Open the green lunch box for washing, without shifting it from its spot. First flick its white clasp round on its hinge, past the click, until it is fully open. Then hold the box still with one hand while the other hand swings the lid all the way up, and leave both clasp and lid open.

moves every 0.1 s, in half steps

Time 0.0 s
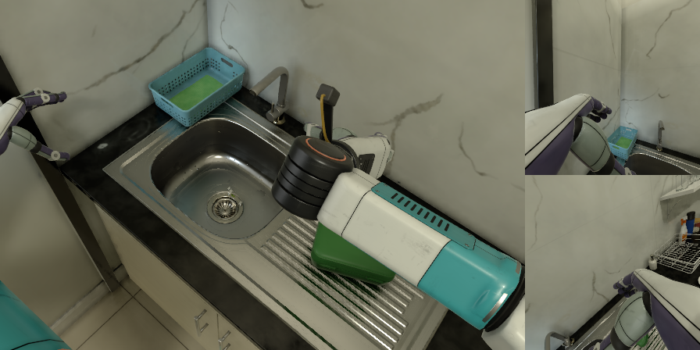C554 R544627358488555583598521500093t515490622i521603619m504605623r487605619l472601598e580598260 L422657383568561540514543411093t515510622i521397619m504395623r487394619l472399598e356683282

hold
R500502500 L500502500
R500508500e500506500 L500508500e502510499
R500514500e499512498 L500514500e503518500
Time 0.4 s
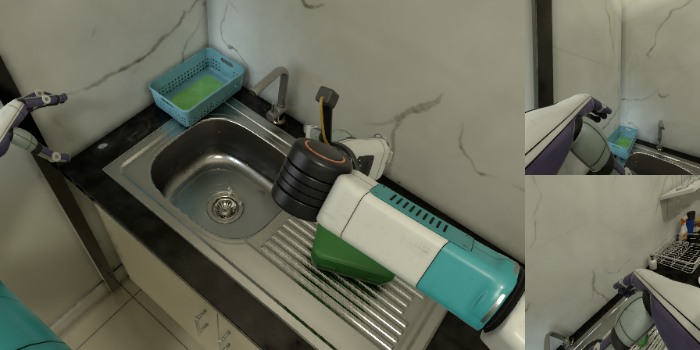C554 R544629358488555583598521500093t515490622i521603619m504605623r487605619l472601598e580599261 L422659383568561540514543411093t515510622i521397619m504395623r487394619l472399598e356684282

R499522498e499520498 L500522500e503526500
R499528498e499528498 L499528498e503534500
R500536500e499534498 L499536498e503540500
R500542500e499536498 L500542500e502542499
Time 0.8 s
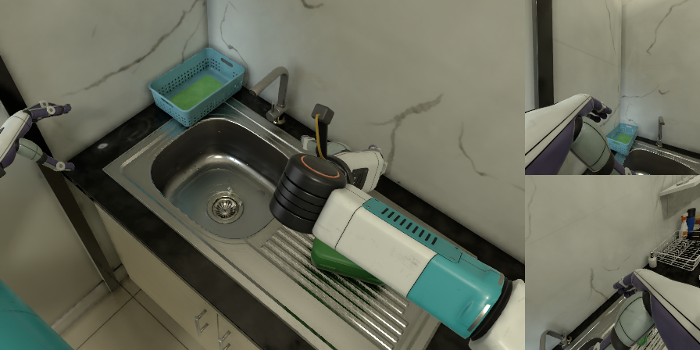C554 R544636358488555583598521500093t515490622i521603619m504605623r487605619l472601598e580605260 L421666383568561540514544411093t515510622i521397619m504395623r487394619l472399598e357691282

R502548499e499536498 L500548500e502544496
R502548499e499536498 L502550499e504544495
R500542500e498534501 L500542500e502542499
R500538500e498534501 L500538500e501540502
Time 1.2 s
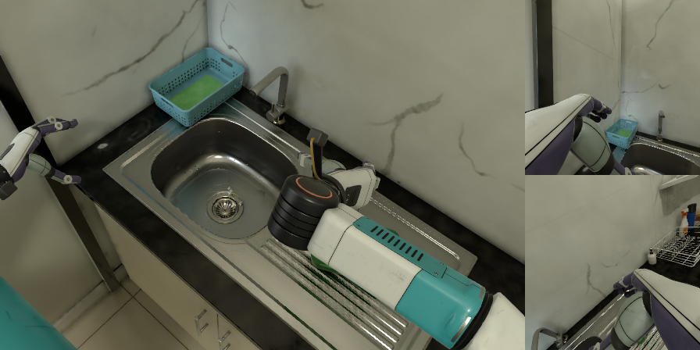C554 R544647358488555583598521500093t515490622i521603619m504605623r487605619l472601598e580613260 L422676383568561541514543411093t515510622i521397619m504395623r487394619l472399598e357701282

R500538500e498534501 L499538498e500540500
R500536500e498534501 L499536498e501540502
R500540500e500536503 L500538500e501540502
R498542501497500500500e500536503 L500538500e501540502
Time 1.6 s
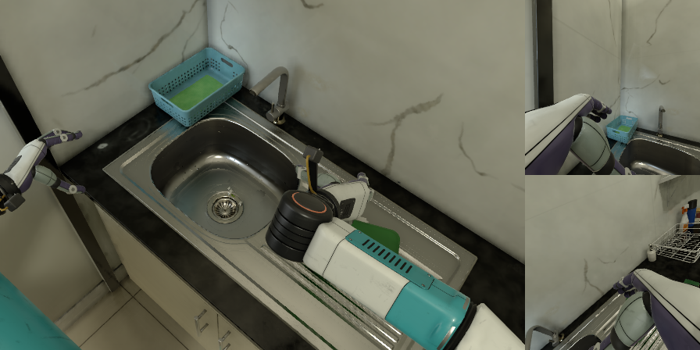C554 R544656358488555583598521500093t515490622i521603619m504605623r487605619l472601598e580620260 L421685383568561540514543411093t515510622i521397619m504395623r487394619l472399598e357710282

R500544503e499538506 L500540500e500542500
R500542503e501540504 L500538500e501542502
R500540503e501540504 L502536499e501540502
R500540503e501538504 L500536497e500540503
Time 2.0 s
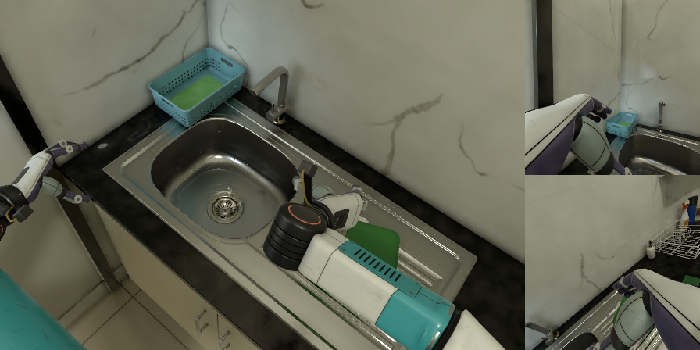C554 R544664359488556582598520500093t515490622i521603619m504605623r487605619l472601598e579629261 L422693383568561541514544411093t515510622i521397619m504395623r487394619l472399598e358719282

R500546503497500500500e499540506 L499540498e500542500
R500546503e499542506 L498540501e501542502
R500542503e499540506 L500538500e501542504
R500546503497500500500e499542506 L502540499e500542503
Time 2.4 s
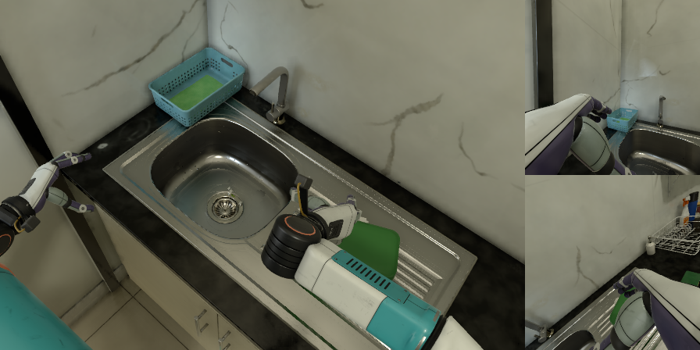C554 R544676360489557581598520500093t515490622i521603619m504605623r487605619l472601598e579638263 L422703383568561540514543411093t515510622i521397619m504395623r487394619l472399598e358729282

R498550504e499542508 L500542500e501544502
R499550506e499542508 L500542500e501544502
R501546504497500500500e500542507 L500540500e500542503
R500546503e500542507 L499538498e500542503
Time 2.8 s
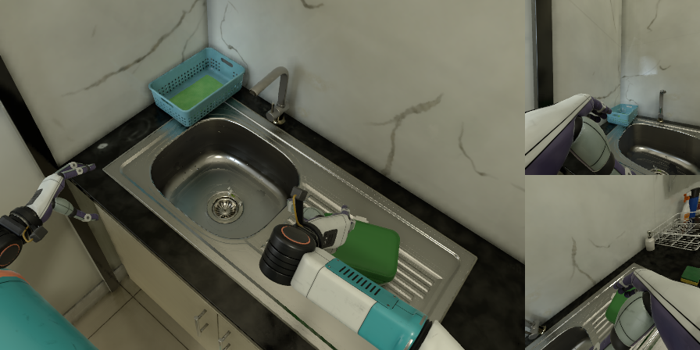C554 R544687361489559580598520499093t515490622i521603619m504605623r487605619l472601598e579648264 L421713383568561541514543411093t515510622i521397619m504395623r487394619l472399598e358739282

R498548504497500500500e499540508 L499538498e500544503
R499552506e500542510 L502542499e502546503
R499552506497500500500e500544510 L500542500e501544502
R499548506e500542510 L500540500e500542503
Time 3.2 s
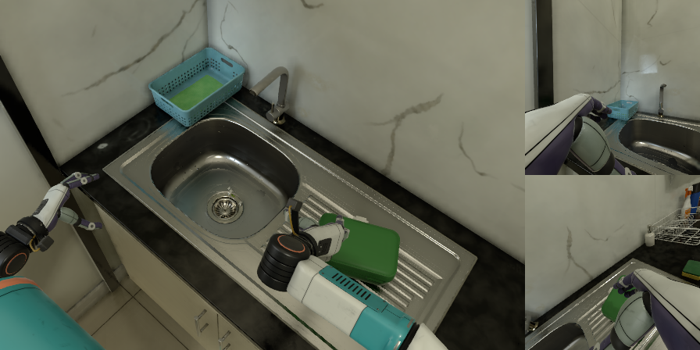C554 R544699362489561579598520499093t515490622i521603619m504605623r487605619l472601598e579657267 L421722383568561540514543411093t515510622i521397619m504395623r487394619l472399598e358749283

R499550506497500500500e500540510 L500540500e500542503
R499548506496500501500e500540510 L500538500e501542504
R499548506496500501500e499540511 L502536499e501544504
R499550506497500500500e499540511 L500538497e501544504
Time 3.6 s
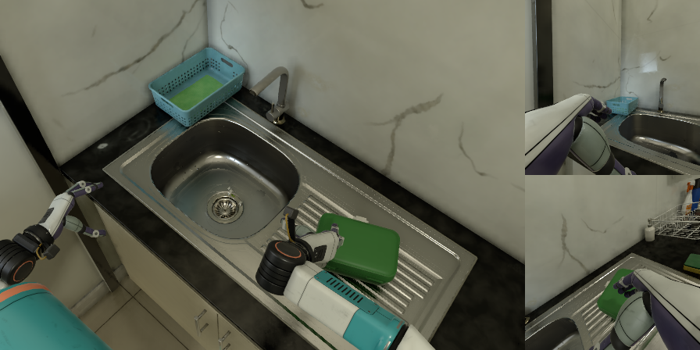C554 R543710364488563577598520498093t515490622i521603619m504605623r487605619l472601598e579666269 L422731383568561540514544411093t515510622i521397619m504395623r487394619l472399598e358759284

R499546506497500500500e499540511 L499536498e502544506
R501538504497500500500e498536507 L500528500e500542510
R500528503e498526504 L500520500e500532510
R498518501e499516506 L499512498e501518504
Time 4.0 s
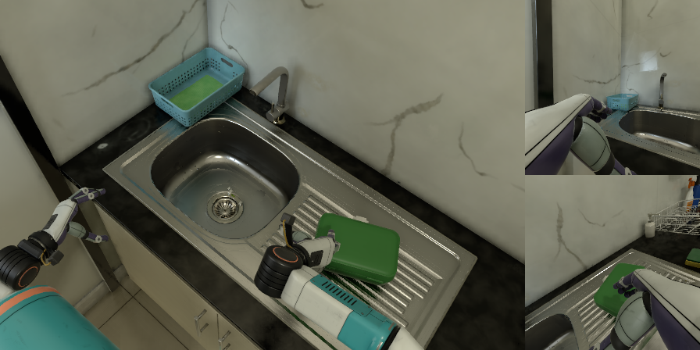C554 R543718365489564576598520498093t515490622i521603619m504605623r487605619l472601598e578674270 L421737383568561540514543411093t515510622i521397619m504395623r487394619l472399598e358768285

R500508500 Le501508502
hold
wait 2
Lt501500500i500499500
Lt522490502i501491496m500495499r500499500
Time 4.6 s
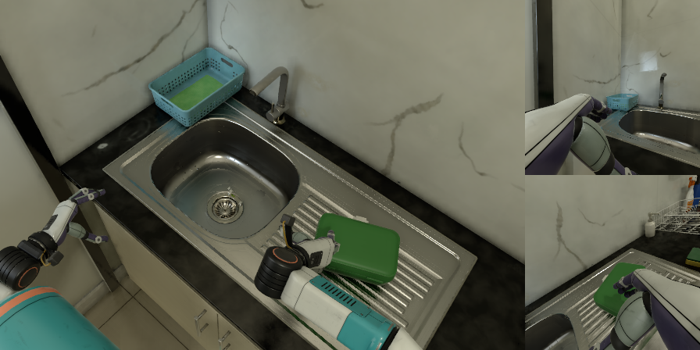C554 R543719365489564576598520498093t515490622i521603619m504605623r487605619l472601598e578675271 L421737383568561541514544411093t515510622i521396619m504395623r487394619l472399598e358768285

Lt550459495i502481490m500481494r499492497l499497498
Lt557430478i504470479m500472489r498481489l496494496
Lt532413459i505473478m500465479r496472481l492488491
Lt492422456m501474481r496473478l490485485
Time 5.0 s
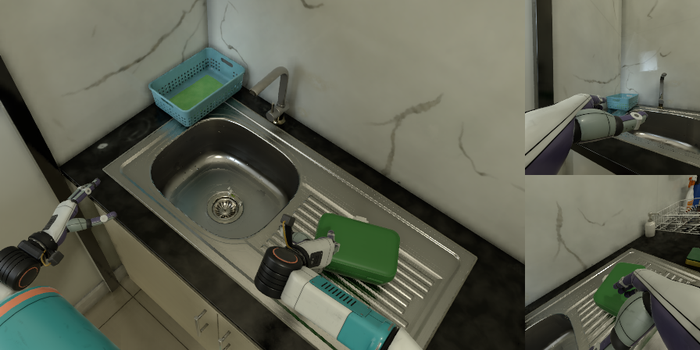C554 R543719365489564576598520498093t515490622i521603619m504605623r487605619l472601598e578675271 L421737383568561540514543411063t579444603i525367600m504366612r485375609l468392594e358769285

Lt480454472l493488487
Lt482481490m500494493
Lt490495499i500499498l499497496
R501500502497498500500t500502500i500498501m500498500r500498500l500498501 L504502499501502502500m500498497r500499499
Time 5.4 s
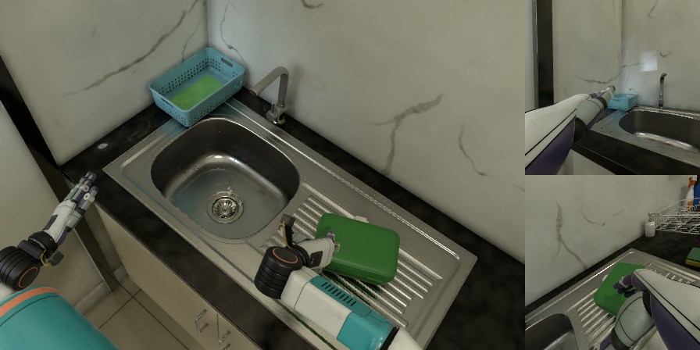C554 R543719365489564576598520498093t515490622i521603619m504605623r487605619l472601598e578675271 L421737383568561541514543411028t559398575i527360593m504350597r483359594l461380581e358769285

R507502502495494496500t500506500i500495502m500494500r500494500l500496502 L516504498502508503500t497498500m500500499
R515502506492488493500t500509500i500492502m500491500r500491500l500494503 L530508497505514506500t499499499
R520502510490480493500t500510500i500491503m500489500r500490500l500494503 L544512494507518510500
R524504512487476493500t500510500i500491502m500490500r500490500 L554516494508522514500t501500499
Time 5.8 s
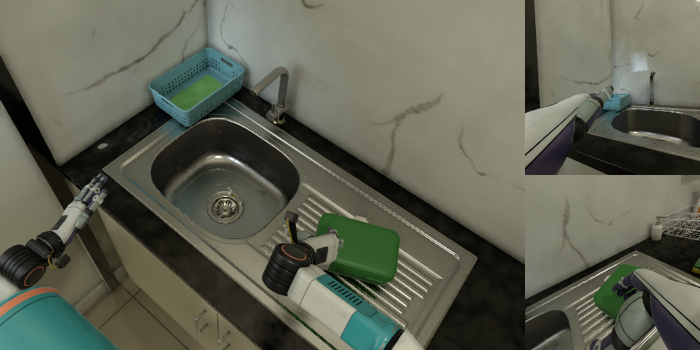C554 R546720366484569571599516507081t515499622i521595621m504596623r488596620l472596601e577671267 L428739382568563536503547412027t556397575i527360592m504350597r483359593l460379580e358767287

R529504515484474489500t500510500i500495501m500495500r500496500l500496502 L560520492509526516500t499499500
R532502516483470488500t500499500m500499500r500501500l500499501 L558522491511528514500
R534502514484470489500t500499500i500498500m500498500r500499500l500501500 L558522491511530514500
R535500516484472489500t500503500i500495501r500498500l500499500 L560522489509530516500t498499500
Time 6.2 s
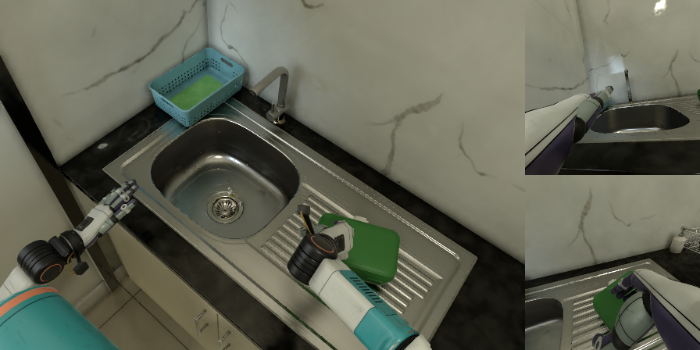C554 R553721369476578557596510526071t515504622i521590622m504591623r488592620l472593603e575664263 L441744380567569527478553418026t556396574i527360592m504350597r483359593l460379580e356764293

R535502519484472489500t501519499i500489502m500494500l501497501 L560522489509528516500t496499500
R535502519484472489500t500500499i500501500m500499500r500500499l500499500 L560522489511528514500
R533502517483472488500t500496500m500501500r500499500l500498501 L561522488511530514500t501500500
R532502518485470487500i500506499l500498501 L564522489511528514500
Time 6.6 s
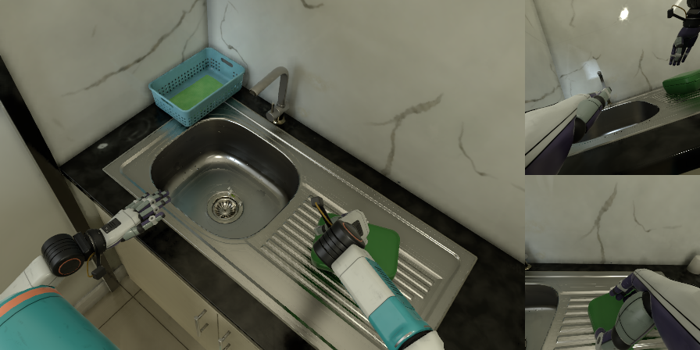C554 R560722373473587541589506546063t515509622i521587623m504588623r488590619l472591603e574662264 L455749378563575518454555430025t553395574i527360592m504350597r483359593l460379580e358760302

R532502518486470488500l500499501 L566522490509528516500
R533504517484472489500 L570522489509528516500
R532506518484472489500 L571520491511528514500
R529508518484470489500 L577520492511530514500
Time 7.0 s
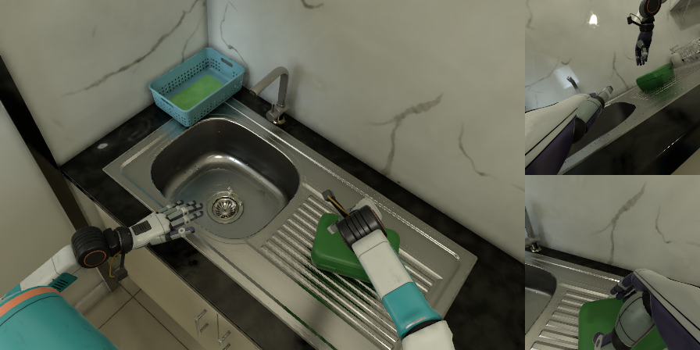C554 R567723377473593524577506564067t515506622i521589623m504589623r488589620l472590604e575663268 L470755375557581511434553447026t555396574i527360592m504350597r483359593l460379580e365756312

R527508515483470488500 L582518492509530516500
R527510515483472488500 L588516493509528516500
R525514516483472488500 L592516495511528514500
R523516513484470489500 L595514495511526514500
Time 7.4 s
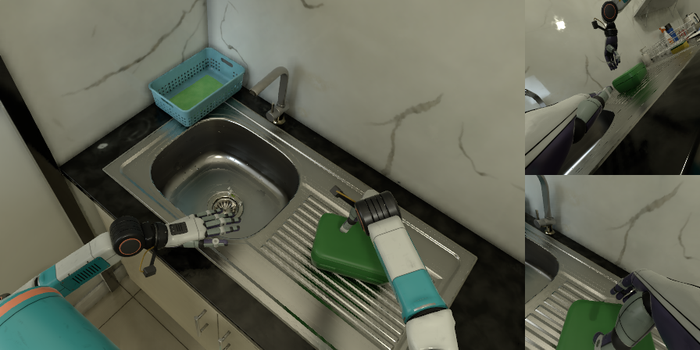C554 R574726380478597505561509579067t515506622i521589623m504589623r488589620l472590604e576669275 L490759374549587505418548468026t555396574i527360592m504350597r483359593l460379580e380751324

R519516511486470488500 L596510497511526514500
R516518511486474488500 L593508497510524513500
R512518509487476490500 L582506498507520510500e579462528
R509516506490480493500 L567504499506516508500e559452528
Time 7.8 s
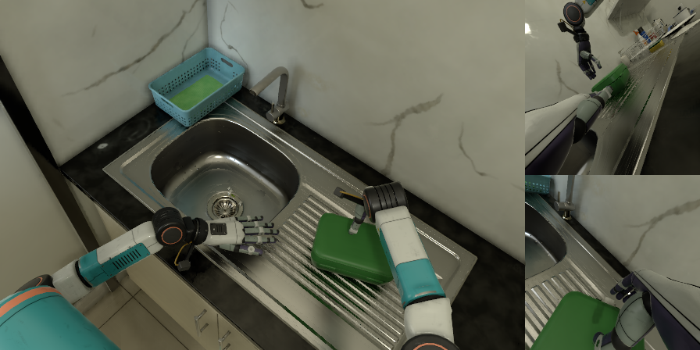C554 R578730382487599491544514589067t515506622i521589623m504589623r488589620l472590604e577674282 L510762374540591503409540487026t555396574i527360592m504350597r483359593l460379580e400743331

R505512504494486495500 L547500499505510506500e540454522
R501508502495490496500 L528500501502504503500e524468515
R500502500 L513500500e509484508
L503498500502500499500
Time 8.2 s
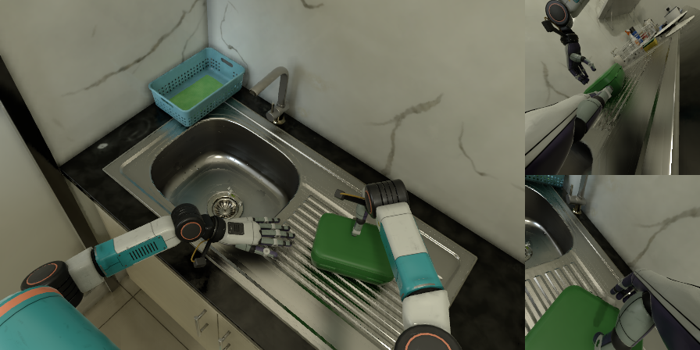C554 R578732382490598485537517591067t515506622i521589623m504589623r488589620l472590604e576673284 L518762374537593503408538492026t555396574i527360592m504350597r483359593l460379580e406735335

hold
hold
hold
R499516498
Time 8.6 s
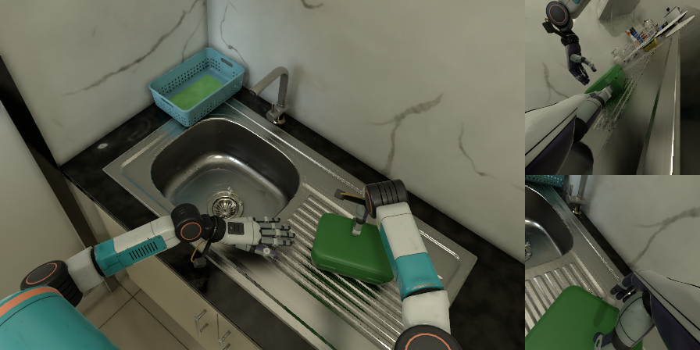C554 R579732382490598485538517591067t515506622i521589623m504589623r488589620l472590604e576673284 L518762374538593503408538493026t555396574i527360592m504350597r483359593l460379580e406735335

R497532500
R497532500498500501500
R499524498
R499518498
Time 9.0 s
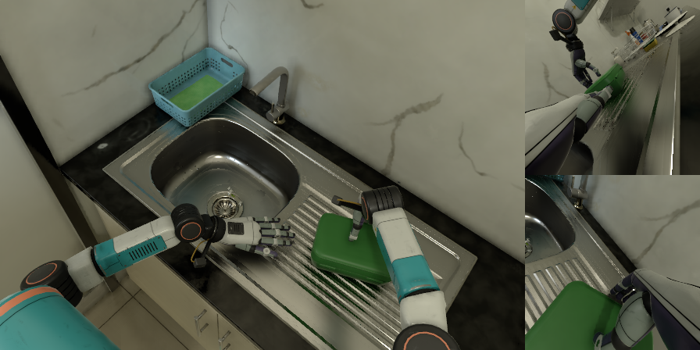C554 R578739382490598485537518591067t515506622i521589623m504589623r488589620l472590604e577676285 L518762374538592503408538493026t555396574i527360592m504350597r483359593l460379580e406735335

R499512498
R499506498
hold
hold
R502508503500500503500t500497500i500502500m500503500r500502500l500502499
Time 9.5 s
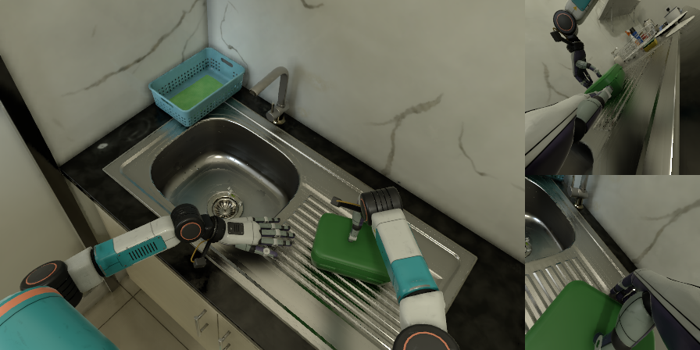C554 R578739382490598485537518591068t515506622i521589623m504588623r488589620l472590604e577676285 L517762374538592503408538493026t555396574i527360592m504350597r483359593l460379580e406735335

R503510508498498504500t500493500i500505499m500507500r500506500l500505498
R503512508496498505500t500491499i500507498m500512500r500508500l500506497
R505512506495500506500t501492499i500505499m501513500
R503510510488508507500t501493499m500505500
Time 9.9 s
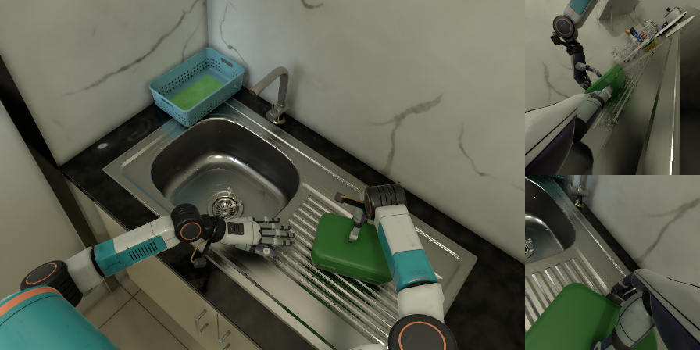C554 R579741384485597481537523590087t515496621i521596621m504600623r488598620l472596601e576675289 L518762374538592503408538493026t555396574i527360592m504350597r483359593l460379580e406736335

R502506519482516506500m501500500
R500504523479518506500t500501500m500498500
R500504523479518509500t500504501m500497500
R500494523479518509500
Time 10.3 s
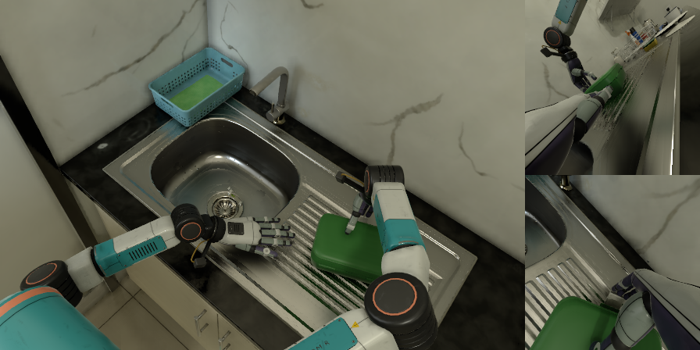C554 R579742389477592468547539579086t515496622i521596621m504599623r488599619l472596601e569669303 L518762374538592503408538493026t555396574i527360592m504350597r483359593l460379580e406735335

R501484522479518506500r500498500
R499474508479518506500
R497472492480518507500
R496486488480520507500r500501500
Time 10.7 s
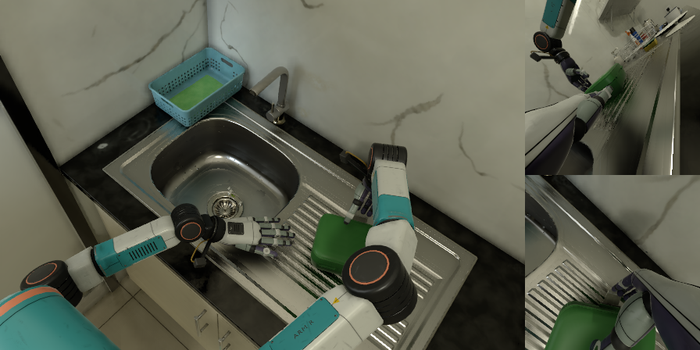C554 R578737389466584458555554564084t515498622i521596621m504598623r488597619l472596601e562668314 L518762374538592503408538493026t555396574i527360592m504350597r483359593l460379580e406735335

R496504491479518506500r500501500
R500514503487510503500
R503516513
R504518512
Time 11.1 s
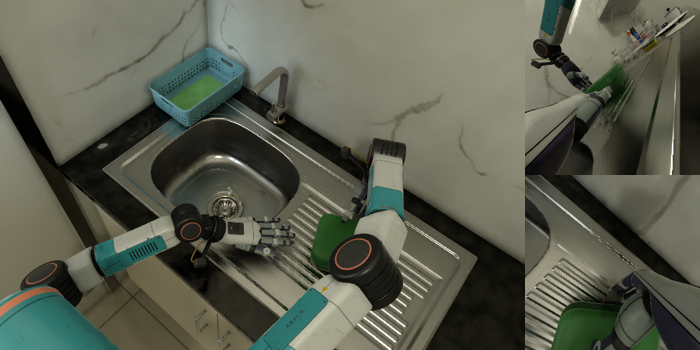C554 R578740390462580454558560556084t515498622i521596621m504598623r488598619l472596601e558671321 L518762374538592503408538493026t555396574i527360592m504350597r483359593l460379580e406735335

R504518512
R502518509
R501514504
R499496496
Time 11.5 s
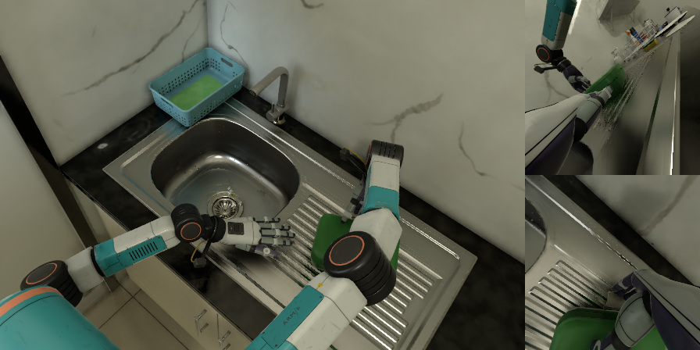C554 R578743392462580454558560556084t515498622i521596621m504597623r488598619l472596601e556674324 L518762374538592503408538493026t555396574i527360592m504350597r483359593l460379580e406735335

R497482490
R498484491
R499494496
hold
